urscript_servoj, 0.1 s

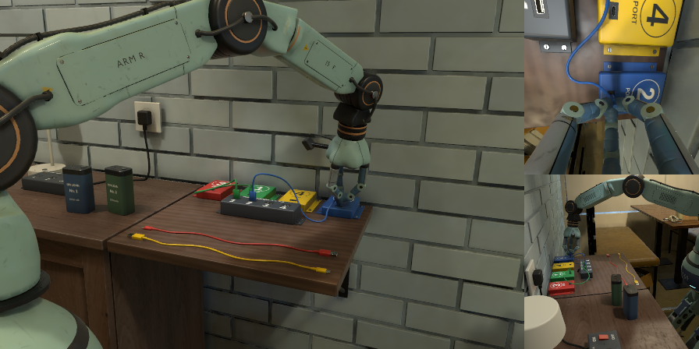R joints 35 56 51 18 61 -7, 572 -364 845, 18 9 -98, 81 -59 9, 0, tips 0 -5 144, 5 6 145, -2 1 143. Torso joints 229. Base. Camera -418 -411 1159, 94 22 -26, 23 -97 1
servoj([0.6110, 0.9755, 0.8893, 0.3101, 1.0581, -0.1214])
rq_move(255)
set_thumb([0.000, -0.005, 0.144])
set_index([0.005, 0.006, 0.145])
set_middle([-0.002, 0.001, 0.143])
set_torso([0.229])
set_base([0.000, 0.000, 0.0000])

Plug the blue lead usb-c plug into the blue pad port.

servoj([0.6113, 0.9771, 0.8884, 0.3104, 1.0577, -0.1220])
set_thumb([0.000, 0.003, 0.140])
set_index([-0.005, -0.002, 0.138])
set_middle([0.005, -0.003, 0.137])
